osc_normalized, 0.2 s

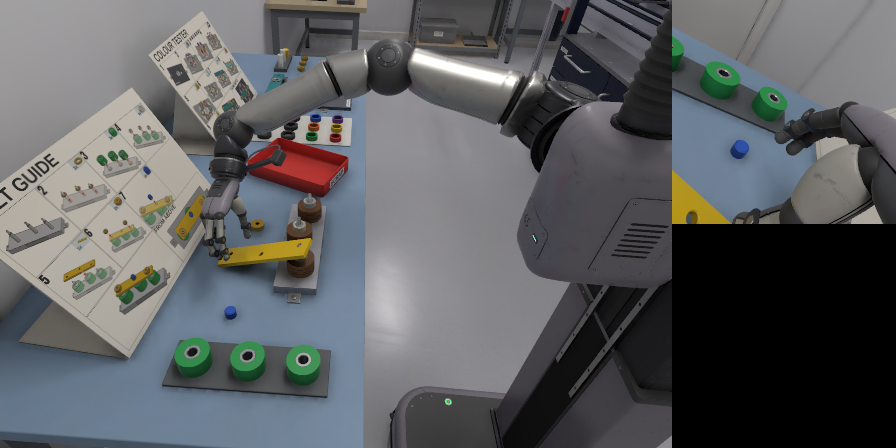R 584 -57 895, -23 23 -95, 32 93 15, 61, tips 13 3 104, 20 76 106, 5 76 105, -8 34 56. Base. Camera 374 466 1396, 5 -77 -64, -100 -9 3

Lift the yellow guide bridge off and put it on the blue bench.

[-0.096, -0.084, -0.023, -0.113, 0.133, 0.120, -0.51, 0.000, 0.000, 0.000, 0.000, 0.000, 0.000, 0.000, 0.000, 0.000, 0.000, 0.000, 0.000, 0.000, 0.000, 0.000]
